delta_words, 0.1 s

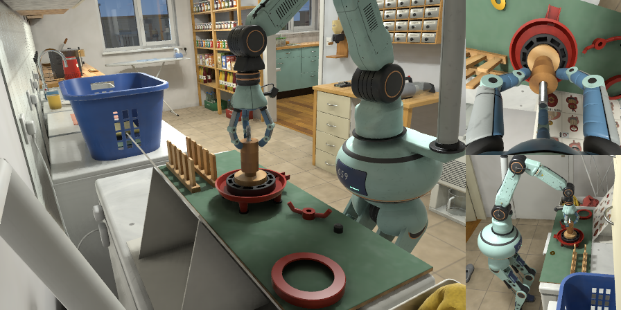R 28 291 898, -1 100 0, 16 0 -99, 49, tips 0 -32 146, 27 16 146, -29 17 146. Base. Camera 473, -2 34 94, 100 6 0

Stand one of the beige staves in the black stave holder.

R up 9 tipaway 0 open 2t500499500i502501501m501500500 B500500500
